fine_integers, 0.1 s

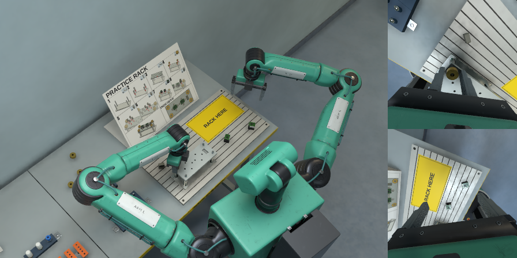R 513 -326 194, 0 0 -100, -76 -65 -1, 110. L 442 79 96, -1 0 -100, 61 -79 -1, 34. Base. Camera -269 593 1616, 44 -36 -82, -59 -81 4
51319,-32629,19385,-28439,13193,-37,11000,44154,7926,9550,-29711,-10100,83,3448,0,0,0

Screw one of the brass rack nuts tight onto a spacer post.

51295,-32655,19341,-28439,13195,-37,11000,44139,7895,9549,-27417,-15269,96,3448,-17,-22,-4
